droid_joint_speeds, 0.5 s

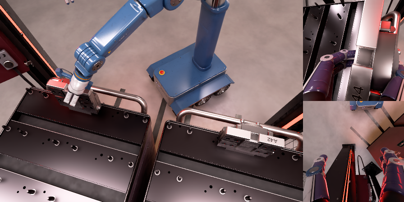R joints 135 0 61 0 -73 -90, 665 -223 187, -1 0 -100, 0 100 0, 126, tips 0 -75 146, 12 74 147, -12 74 147. L joints 116 11 44 13 -38 30, 837 308 121, 57 -11 -82, -56 -78 -28, 62, tips 0 80 136, 12 2 133, -12 0 131. Torso joints 755. Camera 710 801 815, -17 -42 -89, -87 48 -6

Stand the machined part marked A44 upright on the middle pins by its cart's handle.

[0.03, 0.01, 0.06, 0.00, 0.03, 0.00, 0.00, 0.000, 0.000, 0.000, 0.000, 0.000, 0.000, 0.000, 0.000, 0.000, -0.05, 0.00, -0.01, 0.03, 0.03, -0.03, 0.62, 0.000, 0.000, 0.000, 0.000, 0.000, 0.000, 0.000, 0.000, 0.000, 0.000]
